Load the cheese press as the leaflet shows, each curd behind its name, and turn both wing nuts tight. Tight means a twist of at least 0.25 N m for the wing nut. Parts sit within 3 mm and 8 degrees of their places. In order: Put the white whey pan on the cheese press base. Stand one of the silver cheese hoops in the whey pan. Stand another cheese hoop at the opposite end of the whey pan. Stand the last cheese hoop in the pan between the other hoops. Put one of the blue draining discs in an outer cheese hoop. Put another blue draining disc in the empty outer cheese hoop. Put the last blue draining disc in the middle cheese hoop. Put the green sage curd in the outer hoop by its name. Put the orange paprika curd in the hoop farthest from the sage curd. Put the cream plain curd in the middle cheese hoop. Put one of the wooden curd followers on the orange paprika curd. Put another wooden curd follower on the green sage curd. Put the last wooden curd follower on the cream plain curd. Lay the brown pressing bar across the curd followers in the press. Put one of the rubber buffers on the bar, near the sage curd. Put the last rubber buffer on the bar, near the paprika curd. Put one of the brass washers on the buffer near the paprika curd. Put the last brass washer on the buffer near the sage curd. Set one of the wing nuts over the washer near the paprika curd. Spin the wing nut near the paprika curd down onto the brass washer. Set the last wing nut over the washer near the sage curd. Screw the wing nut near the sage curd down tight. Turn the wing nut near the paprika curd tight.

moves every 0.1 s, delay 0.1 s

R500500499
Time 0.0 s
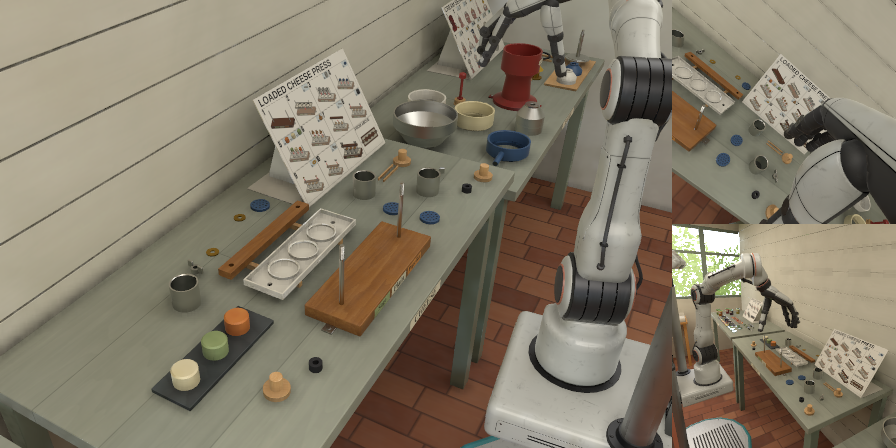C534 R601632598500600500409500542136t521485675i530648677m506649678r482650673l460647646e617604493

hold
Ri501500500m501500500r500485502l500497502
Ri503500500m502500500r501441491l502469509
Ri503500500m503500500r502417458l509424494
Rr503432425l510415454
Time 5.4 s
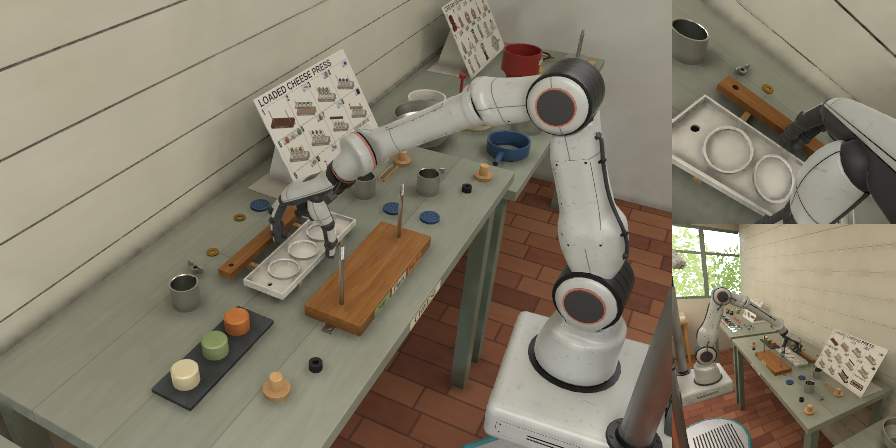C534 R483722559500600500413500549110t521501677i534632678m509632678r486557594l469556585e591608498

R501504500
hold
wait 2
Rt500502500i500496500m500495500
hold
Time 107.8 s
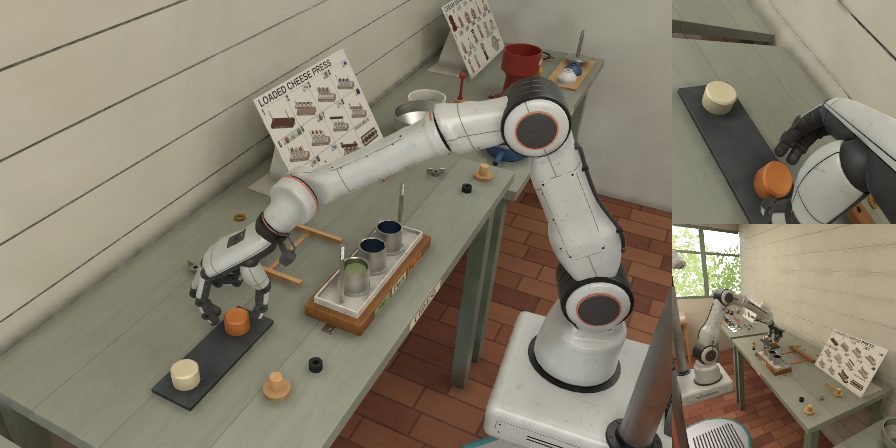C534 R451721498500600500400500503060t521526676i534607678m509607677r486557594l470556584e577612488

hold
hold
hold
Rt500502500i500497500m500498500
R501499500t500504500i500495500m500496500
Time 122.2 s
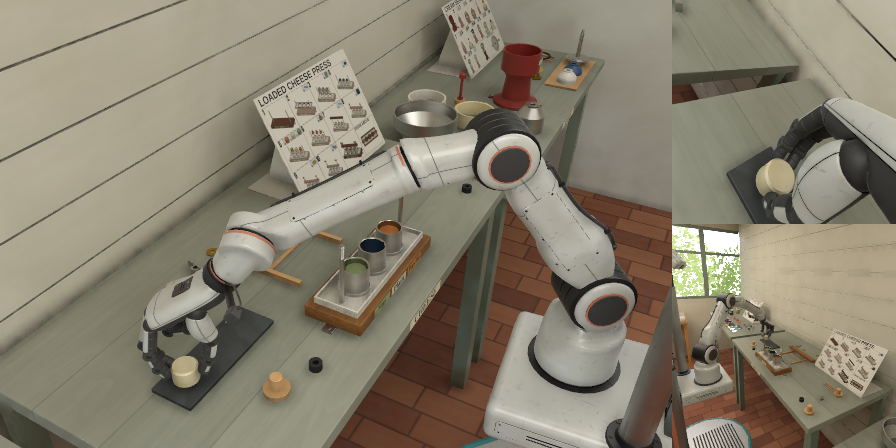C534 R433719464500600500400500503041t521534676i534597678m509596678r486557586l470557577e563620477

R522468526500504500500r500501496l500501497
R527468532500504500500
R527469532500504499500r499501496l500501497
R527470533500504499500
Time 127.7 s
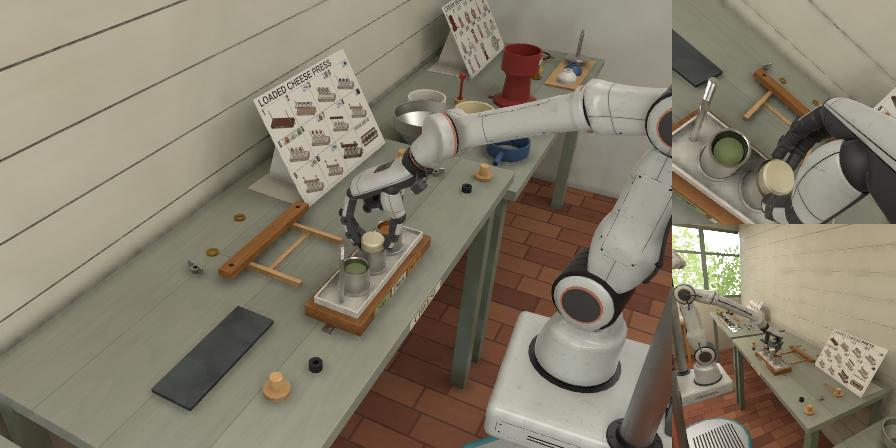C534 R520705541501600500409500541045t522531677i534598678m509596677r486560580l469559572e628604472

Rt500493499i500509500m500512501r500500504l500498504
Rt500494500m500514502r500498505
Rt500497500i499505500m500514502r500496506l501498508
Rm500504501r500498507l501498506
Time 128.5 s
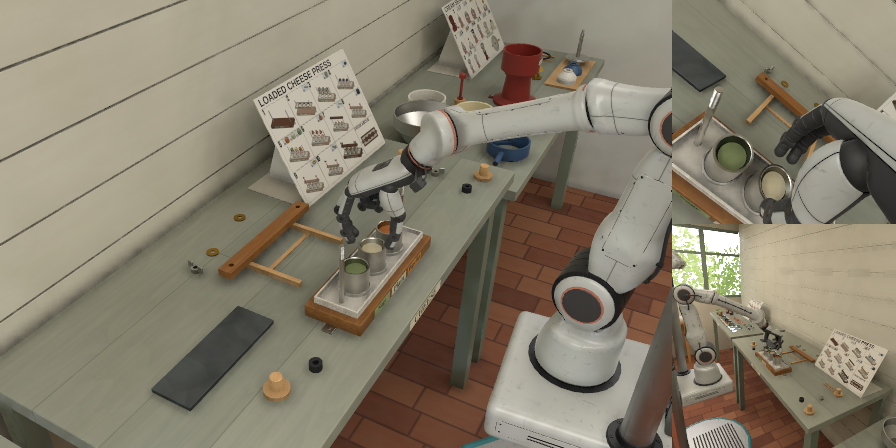C534 R518703538501600500408501539061t521526677i534607678m509608678r486557592l469556582e629605472

R477487459500493500500l501499502
R475488456500492500500
R475489455499492501500
R476492455499492501500
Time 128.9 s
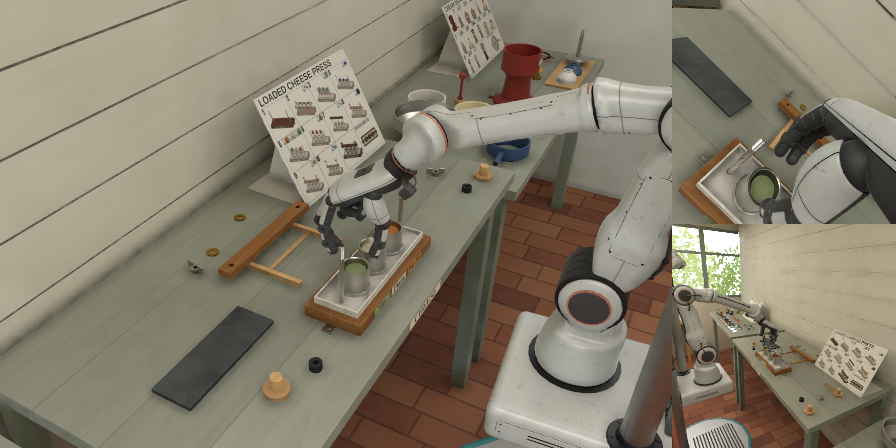C534 R508697521501600501404500529060t522526677i534607678m509607678r486557594l470555585e632605474

R475495454499491501500
R474497454498491501500
R475500455498491500500
R475503455499492501500
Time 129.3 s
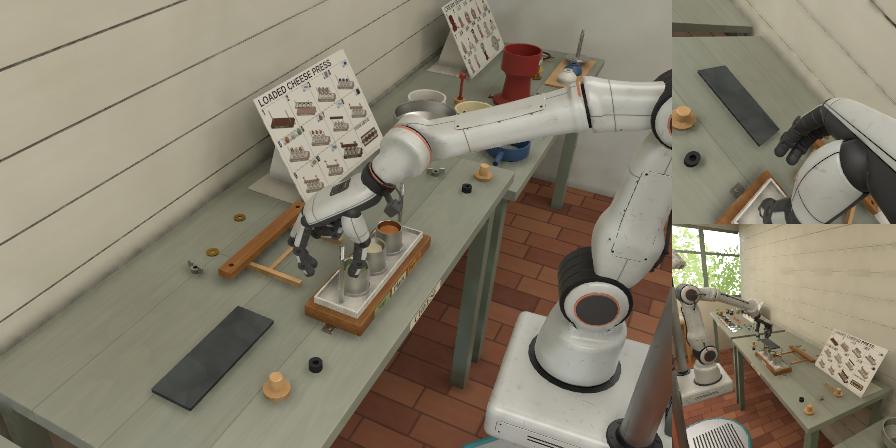C534 R497695501501600501401500517060t522526677i534607678m509607678r486557594l470555585e629604479

R475507455499492501500
R476511456498492501500
R476516457498492501500
R478521459498492501500
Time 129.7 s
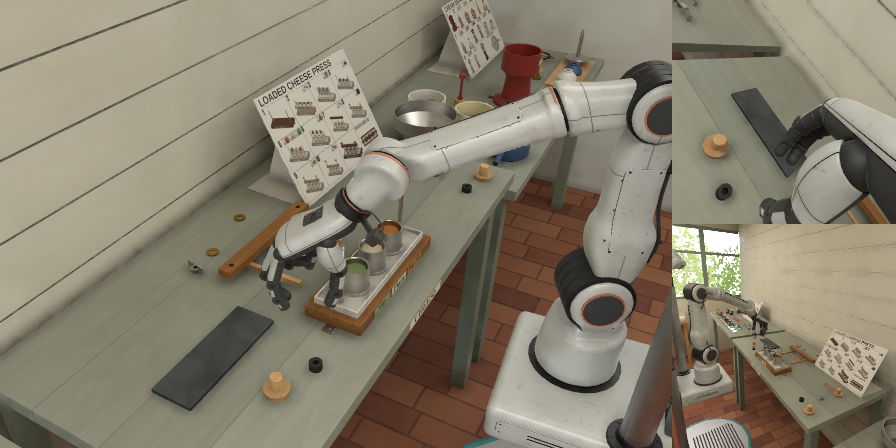C534 R486699482501600501400501505060t522526677i534607678m509607678r486557594l470555585e619603482

R479525461498492501500
R479527464499493502500
R483524469499494502500
R487519475498495501500
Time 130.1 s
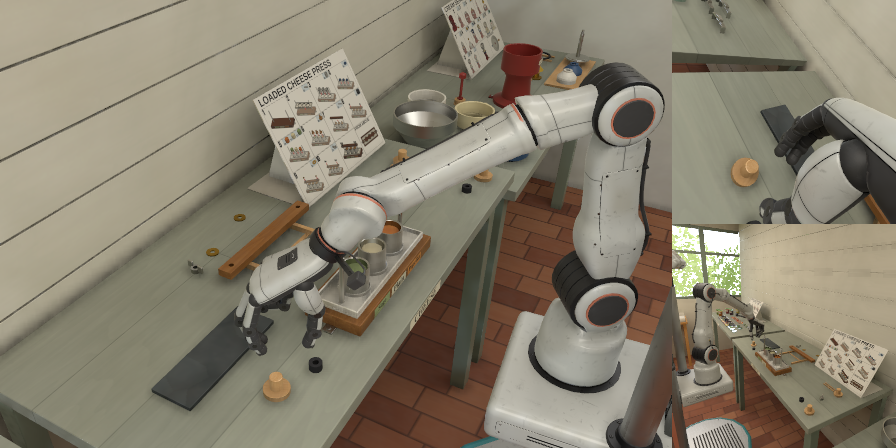C534 R477708467501600501400501495060t522526677i534607678m509607678r486557594l470555585e605603481

R492511485498497501500
R497505494
hold
R501499501
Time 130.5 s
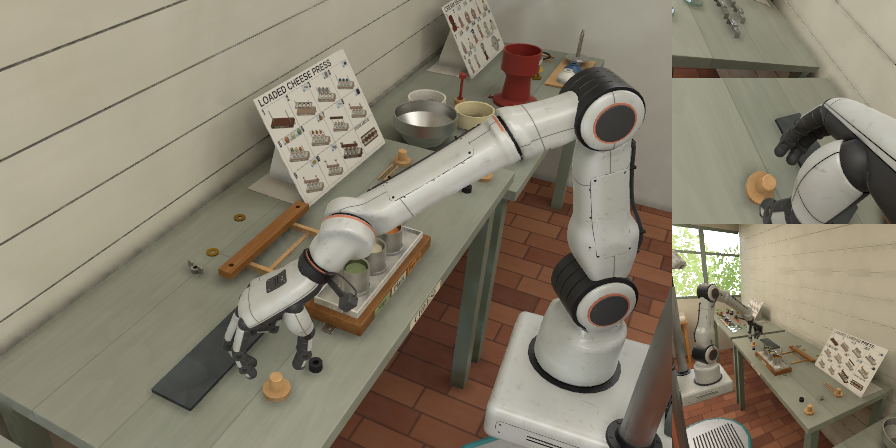C534 R473714459501600500401501490060t522526677i534607678m509607678r486557594l470555585e598605480

hold
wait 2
R501499502
hold
hold
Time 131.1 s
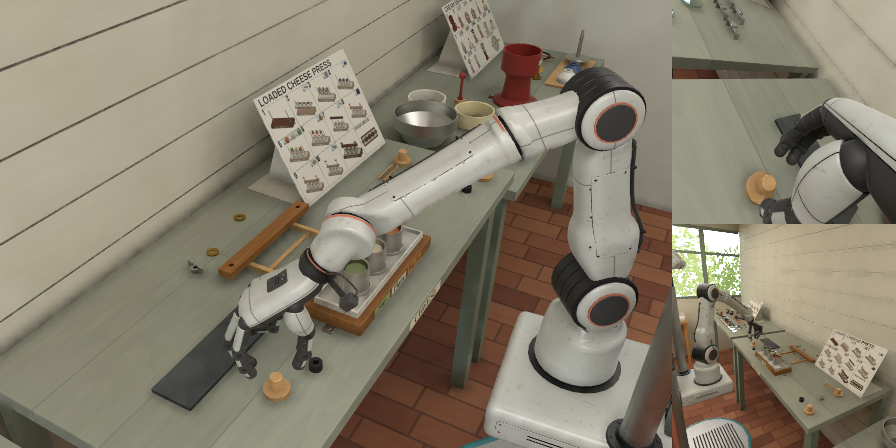C534 R473714459500600500400500490060t522526677i534607678m509607678r486557594l470555585e598605480

hold
R501506500t500506500i500493500m500493500
R501513500t500512500i500488500m500488500
R501518500t500505499i500497499m500497499r500500499
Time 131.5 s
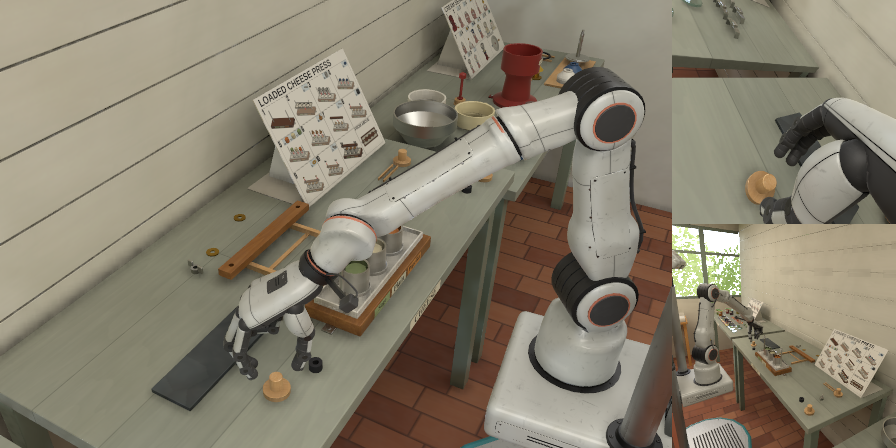C534 R473715460500600500400500490057t522527677i534605678m509605679r486557594l470555585e598605480

R501517501t501513497i499494498m500494497r500501497l500501497
R501514501t500503500i500497500m500497500r499500500l500501500
R501509501500500501500t500504500i500496500m500496500r499500500l500500499
Rt500511498i500493499m500493499r500500497l500500498
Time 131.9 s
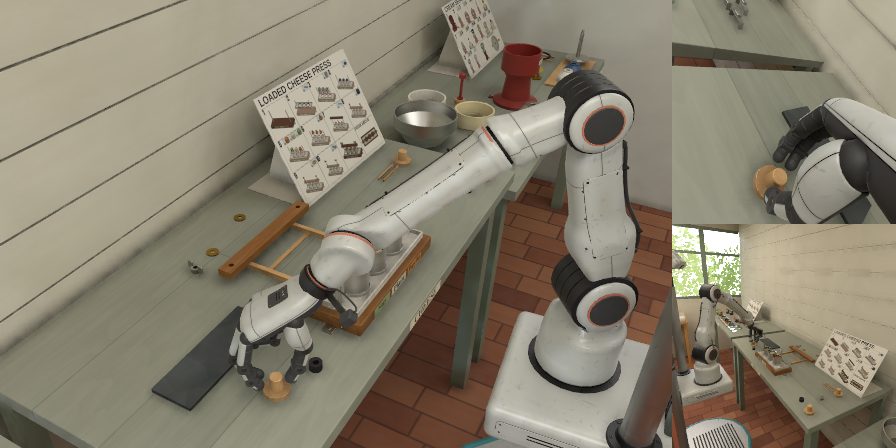C534 R473723460500600500401500490035t522539676i533596678m509596677r486557593l470556584e594605479

Rt499499500i501500500m500499500r500500501l500499501
R501499500t500505499i500497500m500497499r500500499l501500500
Rt499493502i500503501m500503501r500500503l501500502
hold
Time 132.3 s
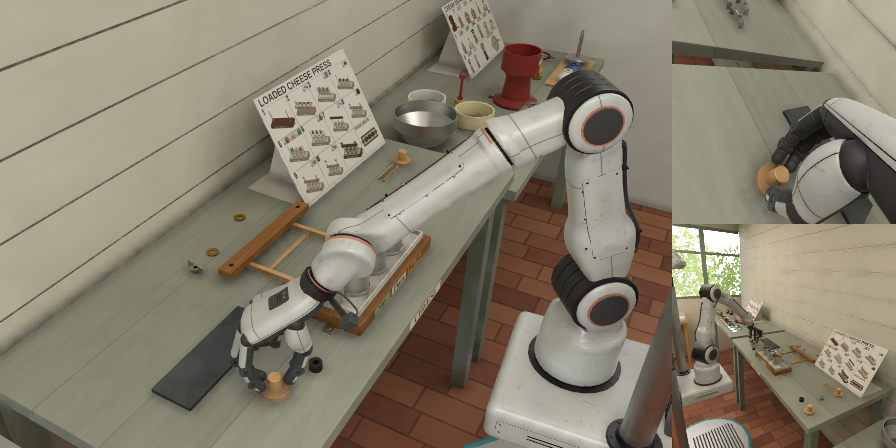C534 R473724459500600500401500490028t522543675i534592677m509592677r486557592l470556583e594606479

R500499500m500503501
R499499500
R499499500
hold
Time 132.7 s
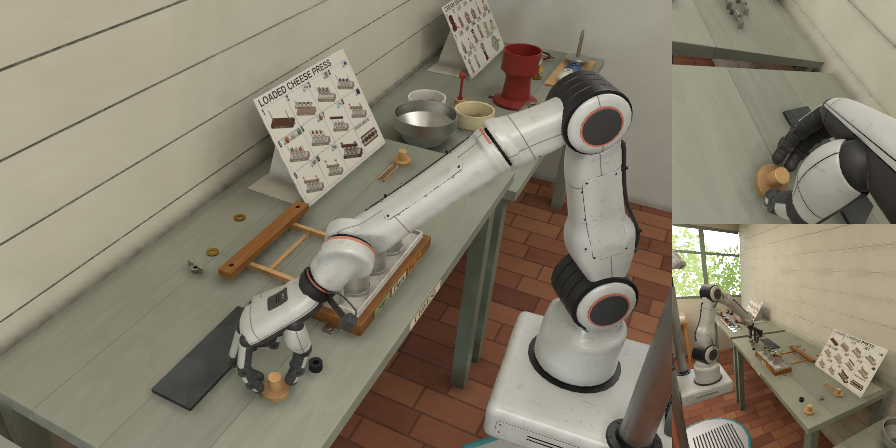C534 R473724459500600500401500490035t521538677i533595678m509595678r486557594l470556584e593606479

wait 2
Rt500506500i500496500m500496500
hold
Rt500506500i500495500m500495500
Rt500505500i500495500m500496500
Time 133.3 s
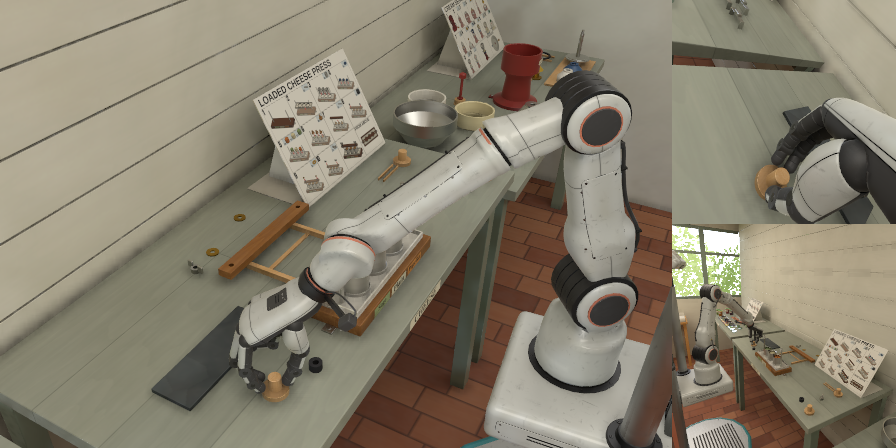C534 R473724459500600500401500490027t521543677i533591678m509591678r486557594l470556584e593606479

Rt500505500i500495500m500496500
Rt500505500i500495500m500495500
Rt500502500i500495500m500495500
Rt500500499i500501500m500495500
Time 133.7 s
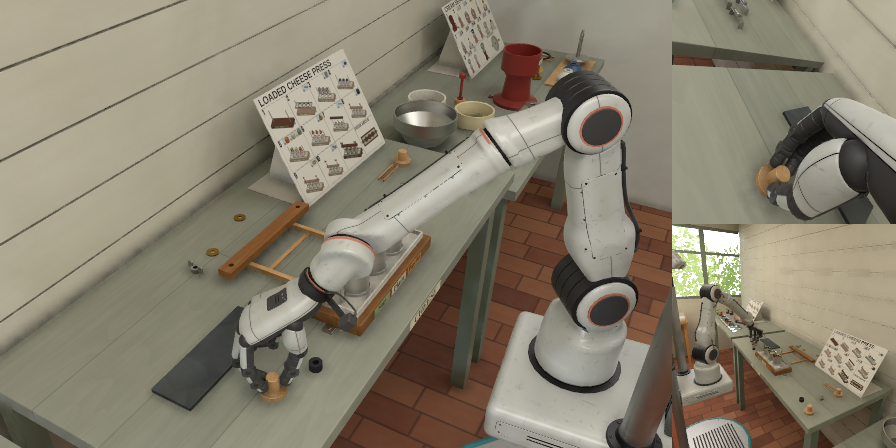C534 R473724459500600500401500490017t521548677i534586678m509586678r486557594l470556584e593606479

Rt501505498i500498499m500500499r500500499
Rt501510497i499497498m500499498r500500497l500500498
Rt501511498i499495499r500500496l501500496
Rt501509498m500497499r500500496
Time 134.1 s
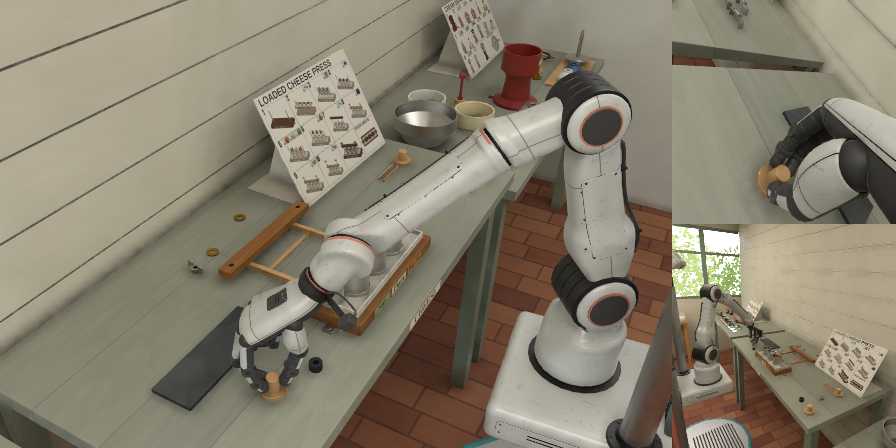C534 R473724459500600500401500490016t521548676i534586678m509586677r486557593l470556584e593606479

Rr500500496l501501496
R502492502r500500496l501501496
R502480505r500501496
R504470515500499500500t501509498i499494498m500496499r500501496l500501497
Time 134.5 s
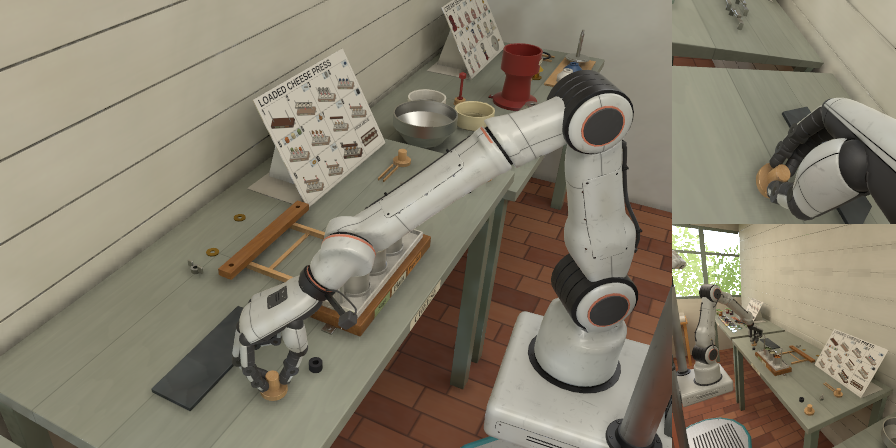C534 R473722460500600500401500490015t521549676i534586679m509586678r486557587l470557578e594606479

R508467530r500501496l500501497
R510467540500499500500t501510497i499493498m500495498r499501496l500501497
R511466544500498500500t501511497r499501497l500501497
R511466545r499502498
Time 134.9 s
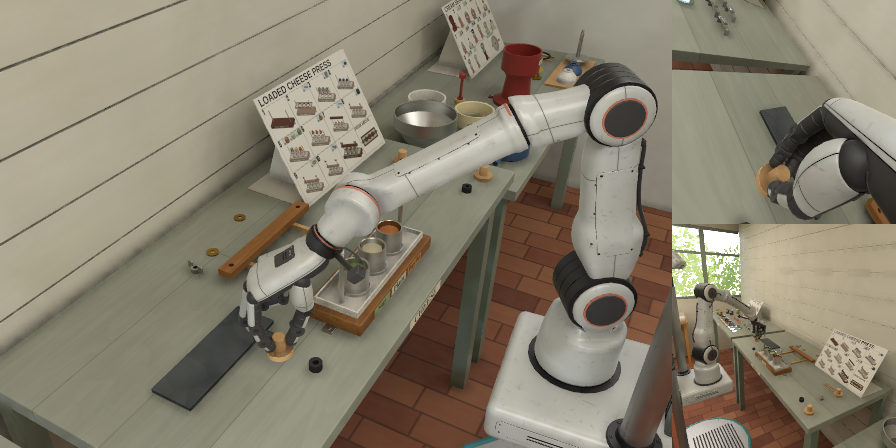C534 R476708473499600500401499488015t521549677i534586678m509585678r486558582l470558574e603604482

R511468545500498499500r500502498l500501499
R511471547
R512476550501499499500r500502499
R513484553501498499500
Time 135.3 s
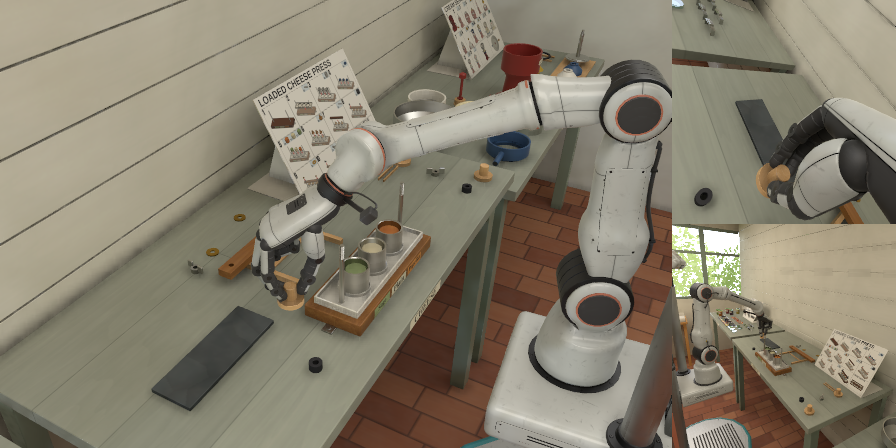C534 R481695492499600499401499486015t521549677i534586678m509585678r486560580l469559573e611603483

R513492554
R516497554500499499500
R521499551500498499500
R528500548
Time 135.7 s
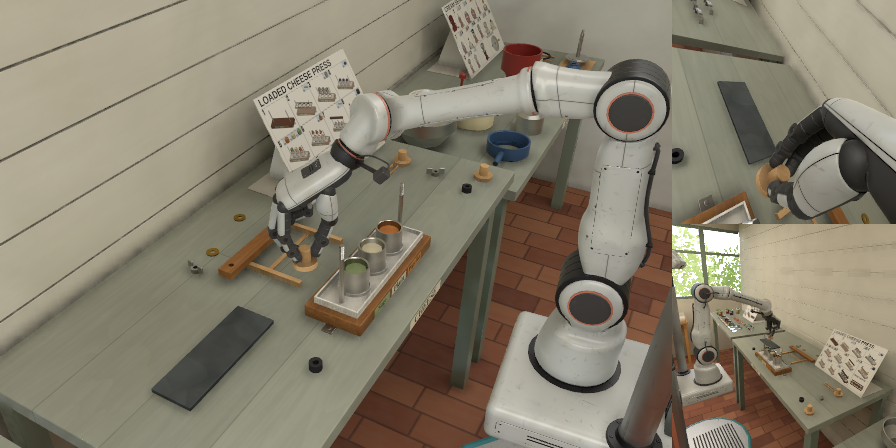C534 R487692515499600499401499483015t521549677i534585678m509585678r486561580l469559573e611603484

R535501543501499499500
R540502540501498499500
R541503538
R542506538501499499500
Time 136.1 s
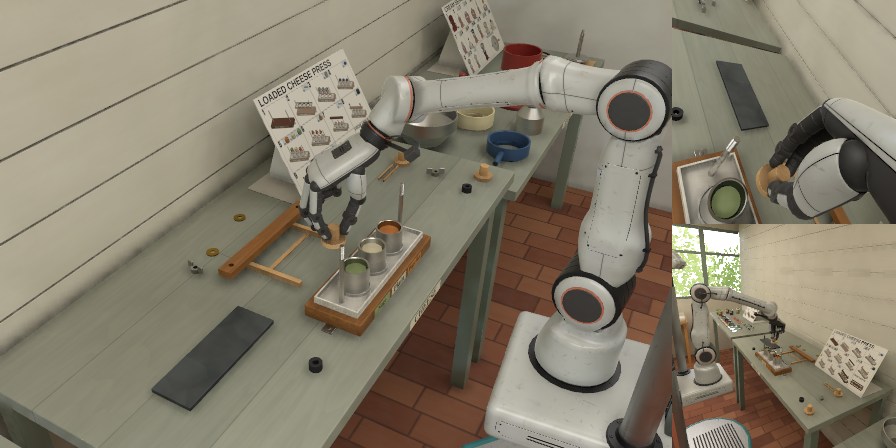C534 R502692533498600499402498480015t521549677i534585678m509585678r486561580l469559573e613603484

R541508537501498498500
R540509536500498498500
R539510536
R535509532500499498500
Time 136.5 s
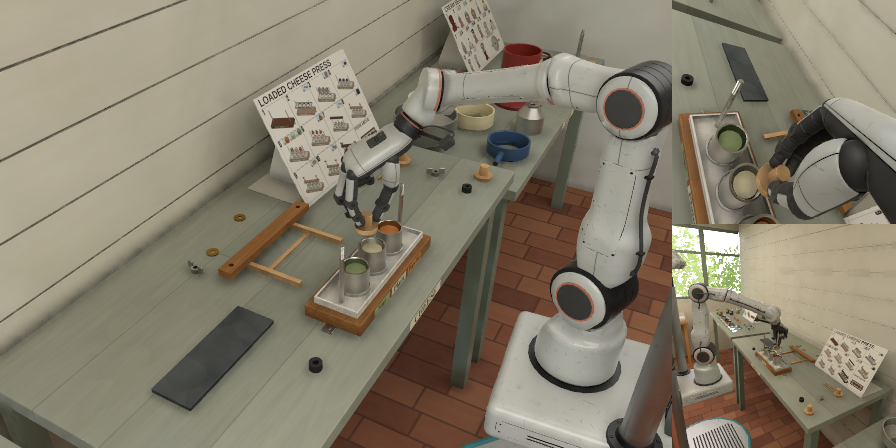C534 R520695549498600499402498478015t521549677i534585678m509585678r486561580l469559573e614603483

R528507525
R519505516501499498500
hold
hold
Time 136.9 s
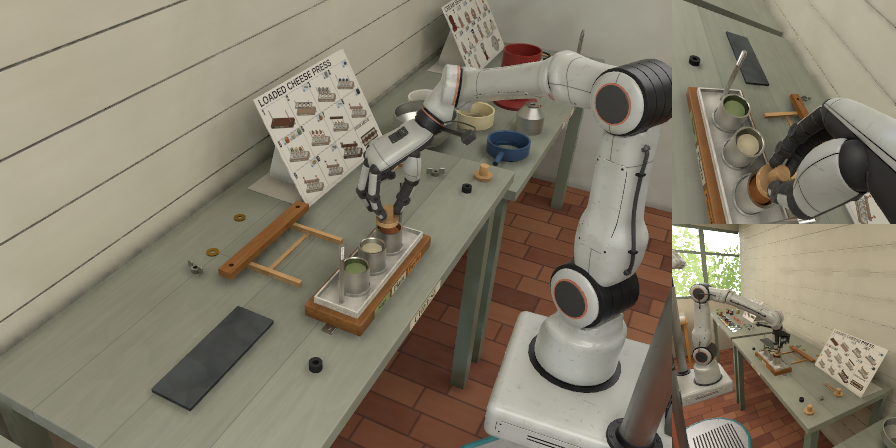C534 R530698558498600500403498477015t521549677i534585678m509585678r486561580l469559573e613603486

hold
Rt502511497
hold
R500500499
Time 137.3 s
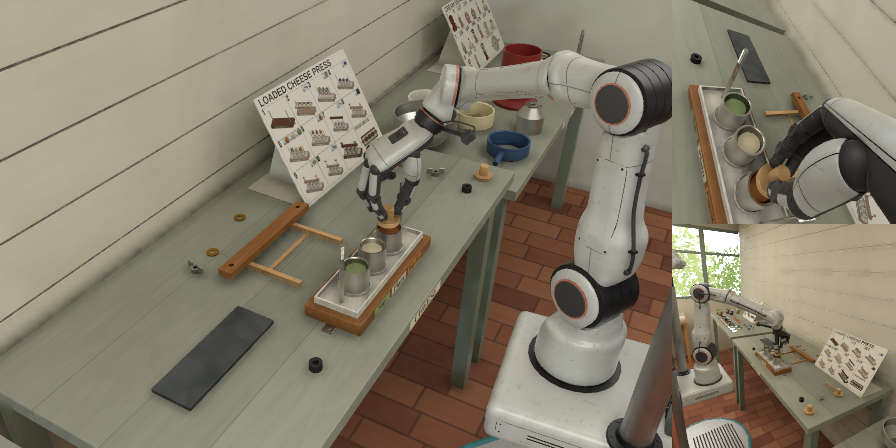C534 R530698558500600500403500477015t521549677i534585678m509585678r486561580l469559573e613603486

hold
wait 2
R501500500
R502502500499500500500
R502504501498500500500
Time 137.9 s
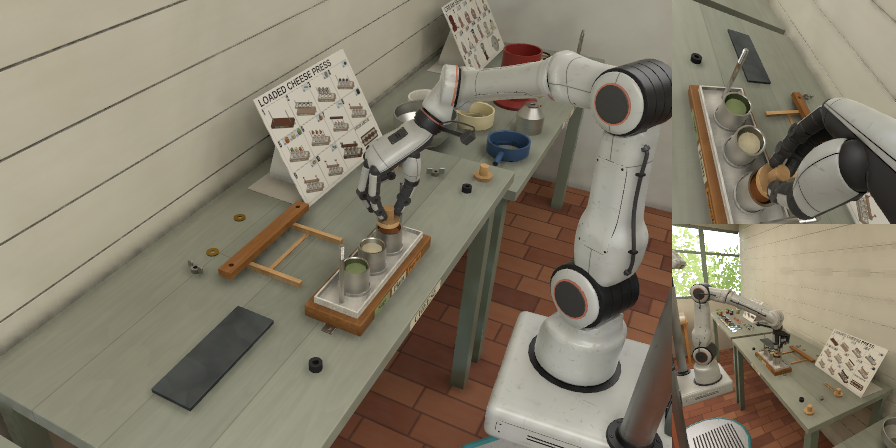C534 R530698558500600500403500477015t521549677i534585678m509585678r486561580l469559573e613603486

R502505501498500501500
R502504501
R502504500499500500500
R501504500
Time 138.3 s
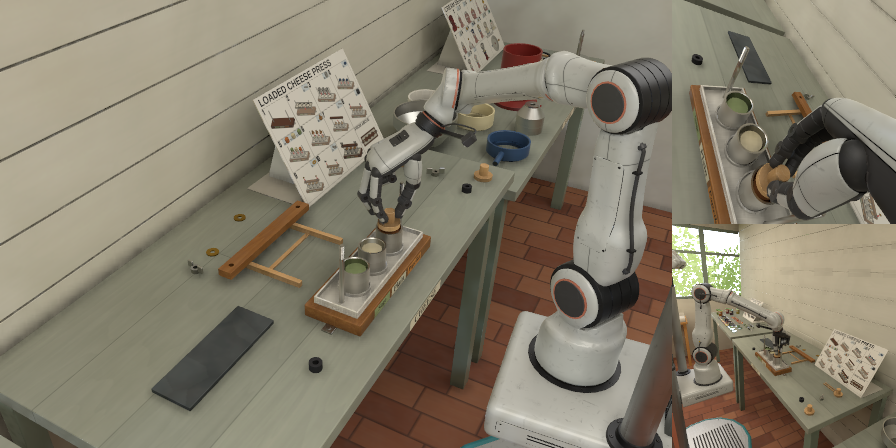C534 R531700558499600498403498477015t521549677i534585678m509585678r486561580l469559573e612603488

R501505500
R501505500
R501505500
R500504500
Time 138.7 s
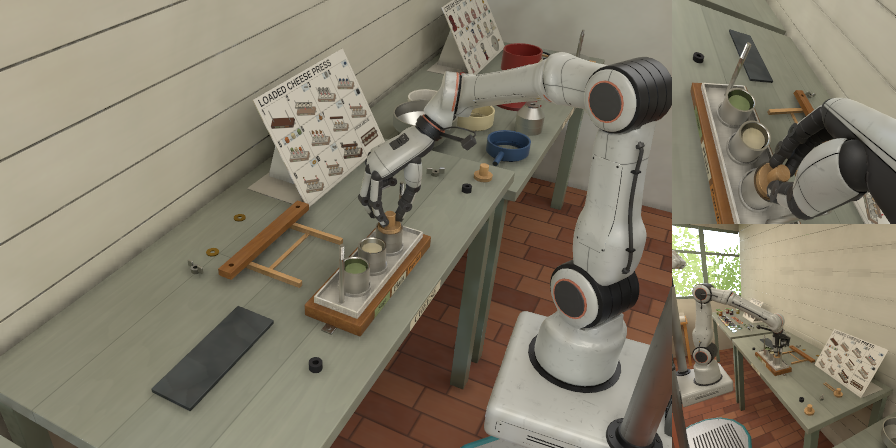C534 R531703558499600497403499477015t521549677i534585678m509585678r486561580l469559573e611603489

R500504499
R500503499
R500499500
hold
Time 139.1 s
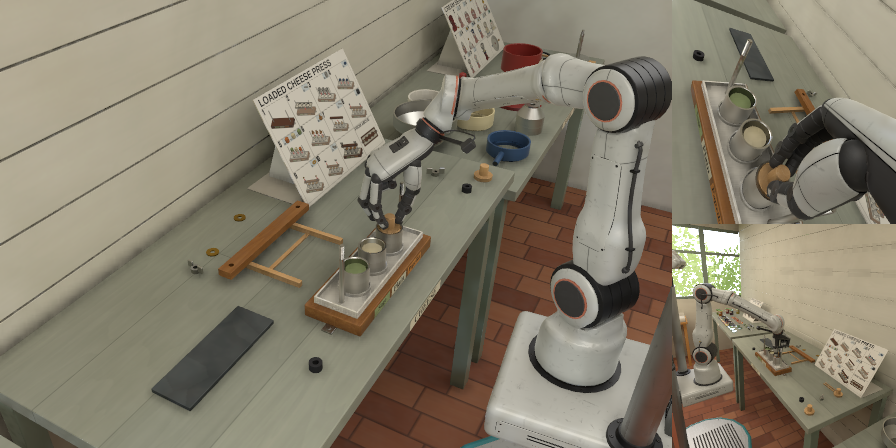C534 R531704558499600497403499477015t521549677i534585678m509585677r486561580l469559573e611603489

R501500500
R501500499
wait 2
Rt502510497
Rt501505499i499497499m500498499
Rt500499500i500501500m500501500
hold
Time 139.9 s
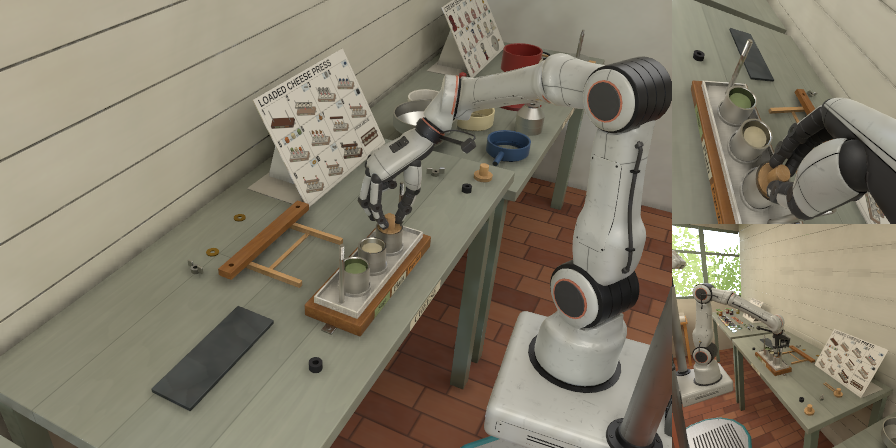C534 R531704558499600497403499477015t521549677i534585678m509585677r486561580l469559573e611603489

Rt500498500i500502500m500502500
Rt500498500i500502500m500502500
Rt500497500i500503500m500504500
Rt500491500i500508500m500509500r500500504l500500503
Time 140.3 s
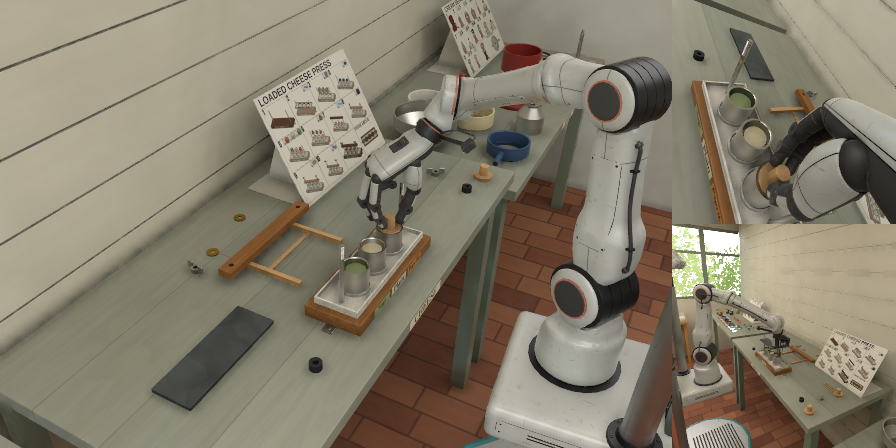C534 R531704558499600497403499477021t521546677i534588678m509588678r486561580l469559573e611603489

Rm500507500r500499506l500499505
Ri500504500r500495507l502495506
Rr500497507l501497507
Rr500501505l500500504
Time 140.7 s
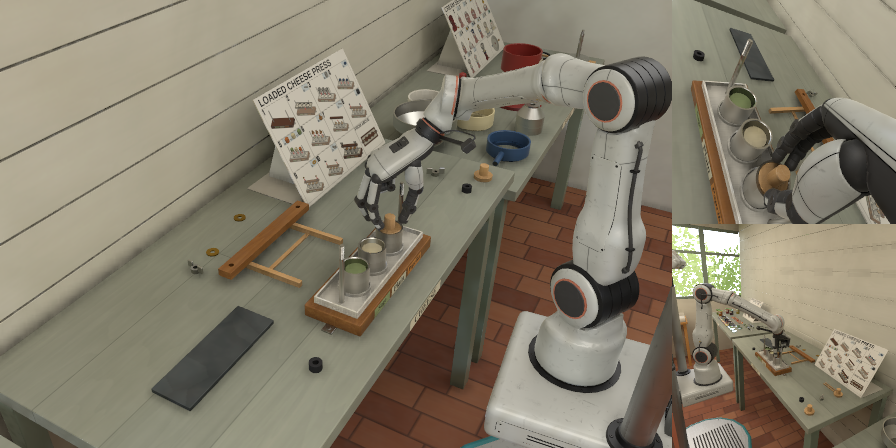C534 R531704558499600497403499477036t521538677i534595678m509596678r486557587l470556579e611603489

Rr500501505l500501504
R501492500
R501480500500501500500
R501466500500503500500r500499501l501499501
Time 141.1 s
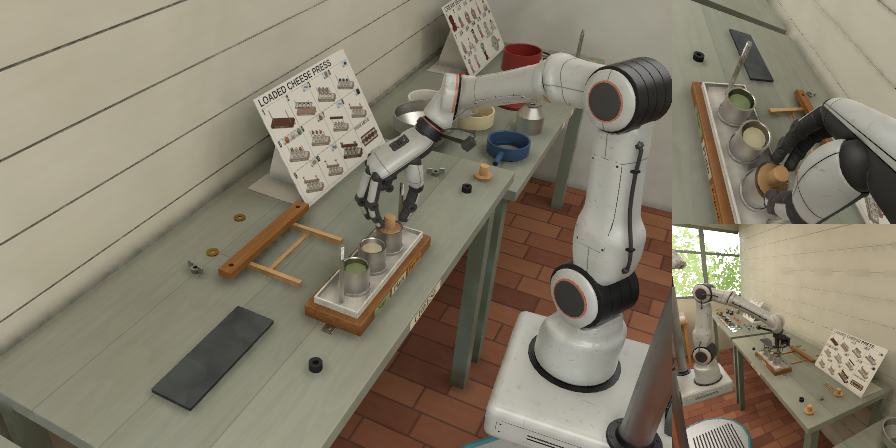C534 R531702558499600497403499477036t521538677i534595678m509596678r486558593l470556584e611603489

R501456501500505500500
R507456508500507500500
R515463520500511500500
R523477530500513500500
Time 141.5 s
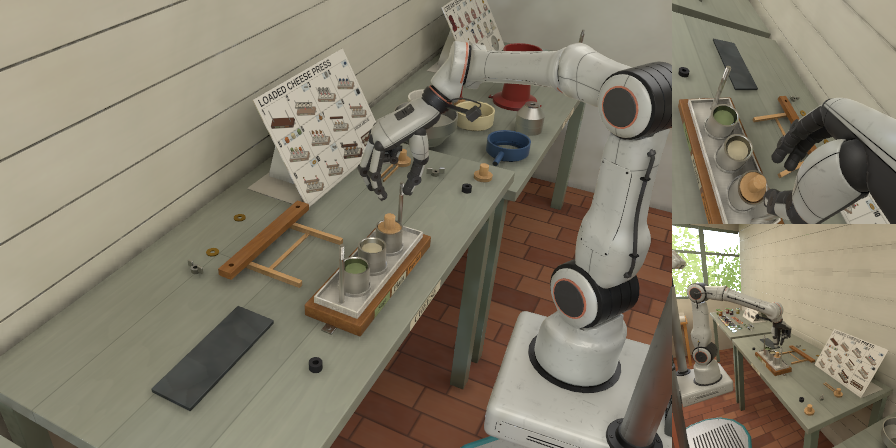C534 R533684561499600498401498486036t521538677i534595678m509596678r486557593l470555584e615603483

R529490538500513499500
R532498541500514499500
R531501541500514499500
R531501541500513499500
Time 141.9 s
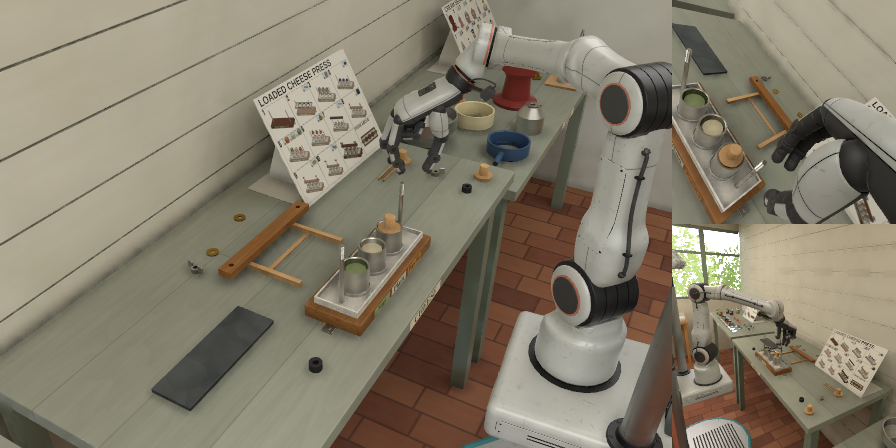C534 R545680577498600497400498507036t521538677i534595678m509596678r486557593l470555584e614603484

R532501542501513499500
R531501541501514499500
R532501541501514499500
R532503541502514498500
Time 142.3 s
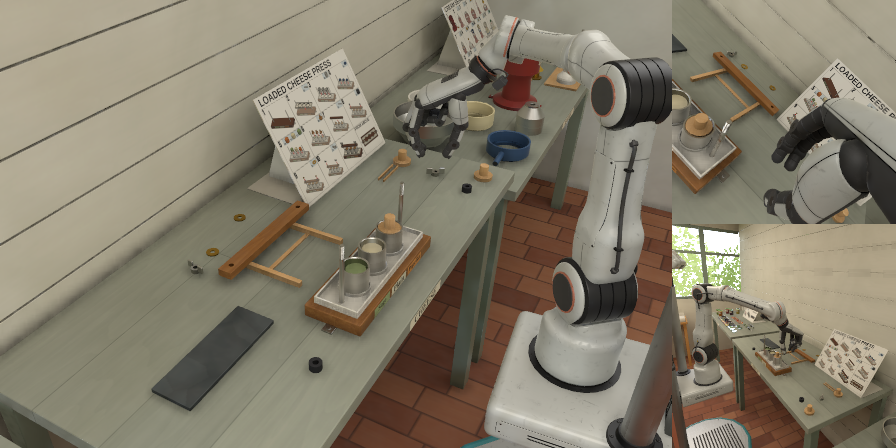C534 R559680595498600497404498527036t521538677i534595678m509596678r486557593l470555584e613603491

R531505541502514498500
R531509540501514499500
R530514539501513499500
R529520538502513499500
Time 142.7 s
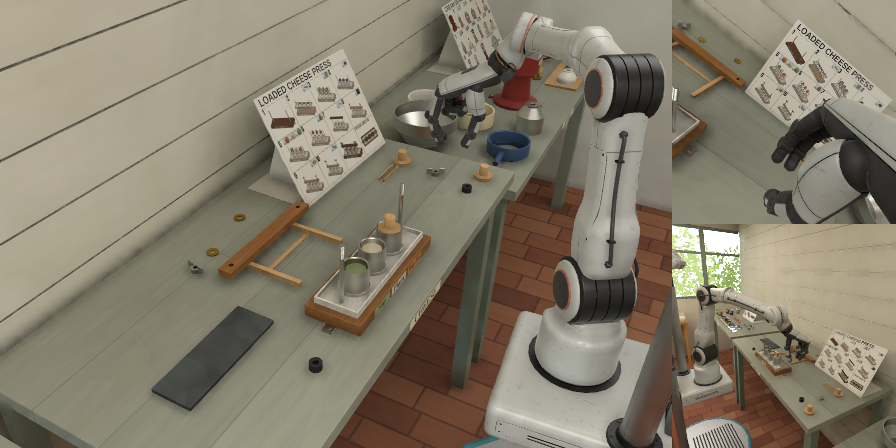C534 R571682610498600498410499544036t521538677i534595678m509596678r486557593l470555584e613605499

R527525536502513499500
R527529535502513499500
R525531533502512499500
R525532533502512499500
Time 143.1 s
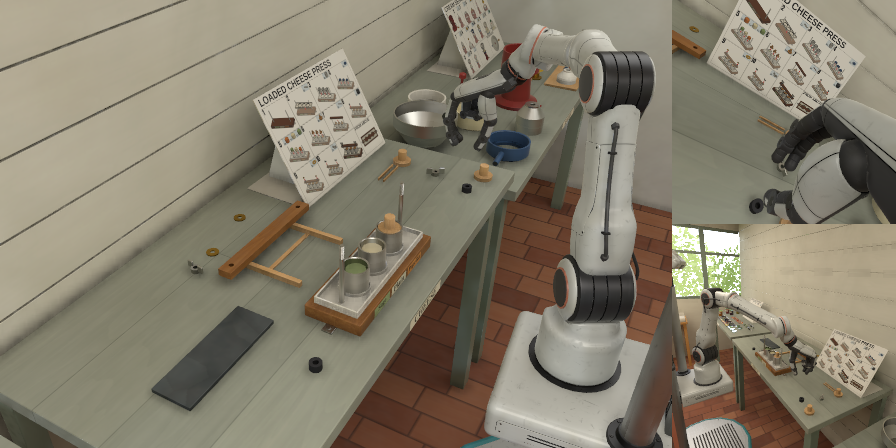C534 R584694628498600498421500562036t521538677i534595678m509596678r486557593l470555584e615607510

R525531533501512499500
R525531532501512499500
R524530531502512499500
R520525526502510499500
